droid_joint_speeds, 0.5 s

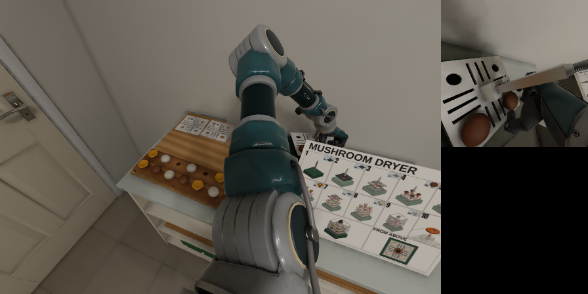R joints 135 63 88 90 -126 -14 -7, -139 -700 100, -17 17 -97, -67 -74 -1, 30, tips 16 16 107, 16 78 108, 6 44 74, -10 41 63, -21 39 58. Torso joints 739. Base. Head -68 45. Camera 80 -83 613, 27 -65 -71, -93 -37 0

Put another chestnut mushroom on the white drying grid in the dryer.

[-0.05, -0.53, 0.13, 0.60, 0.07, 0.11, -0.03, 0.69, 0.000, 0.000, 0.000, 0.000, 0.000, 0.000, 0.000, 0.000, 0.000, 0.000, 0.000, 0.005, -0.001, 0.000, 0.002, -0.001, 0.000, 0.000, 0.000, 0.00, 0.00]
